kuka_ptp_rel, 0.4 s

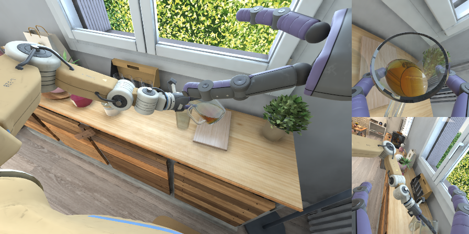R joints 94 25 -44 134 -60 -14 -161, 299 56 512, 27 94 -20, 92 -19 34, 126, tips 0 -74 146, 0 74 147. L joints 91 44 -120 108 9 -25 -123, 541 118 206, 71 -59 -38, -9 -62 78, 86, tips 0 52 146, 0 -50 146. Torso joints 552. Camera 93 33 592, 63 28 -73, 40 -92 0

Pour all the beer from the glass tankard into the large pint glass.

L: PTP_REL {A1 -3.90, A2 1.90, A3 1.22, A4 -1.73, A5 6.11, A6 5.08, A7 1.09}
L: GRIP(71.1)
